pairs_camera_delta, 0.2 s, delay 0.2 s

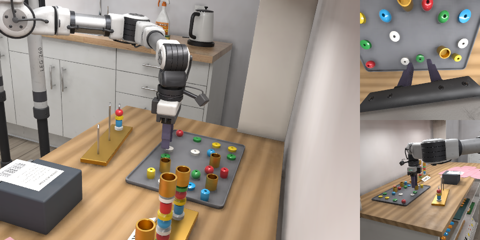R -35 55 867, -9 92 38, -14 36 -92, 35. Base. Camera 436, 9 -92 -37

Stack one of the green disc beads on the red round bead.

position x=-2 y=+28 z=+12 rotation rx=-0.1 ry=+0.0 rz=-0.1 | base forward=+0 left=+0 turn_left=+0.0
